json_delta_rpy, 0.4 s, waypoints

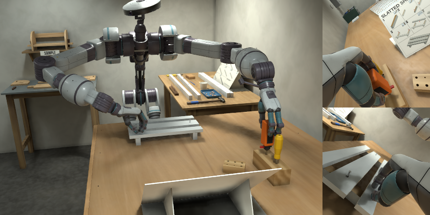R 633 -87 877, -5 29 -96, -19 94 29, 6, tips 21 45 153, 30 72 155, 6 72 155. L 1024 432 986, 0 0 -100, -100 -1 0, 58, tips 21 -19 153, 30 -97 154, 6 -98 155. Base. Camera 2153 -199 1496, -94 15 -31, 16 99 -3

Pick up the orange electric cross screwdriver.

{"right": {"position": {"x": -0.4, "y": 0.0, "z": -5.8}, "rotation": {"roll": 0.2, "pitch": 0.2, "yaw": 0.1}, "grip": 0.13, "thumb": {"thumb_x": 1.0, "thumb_y": -9.1, "thumb_z": 2.0}, "index": {"index_x": -0.2, "index_y": -0.1, "index_z": -0.1}, "middle": {"middle_x": 0.0, "middle_y": 0.2, "middle_z": -0.3}}, "left": {"position": {"x": 1.1, "y": 0.0, "z": -6.2}, "rotation": {"roll": 0.0, "pitch": -0.1, "yaw": -0.5}, "thumb": {"thumb_x": 0.1, "thumb_y": 0.4, "thumb_z": 0.5}, "index": {"index_x": 0.0, "index_y": -0.8, "index_z": 0.6}, "middle": {"middle_x": 0.0, "middle_y": 0.6, "middle_z": 0.1}}, "base": {"forward": -0.1, "left": -0.2, "turn_left": 0.0}}
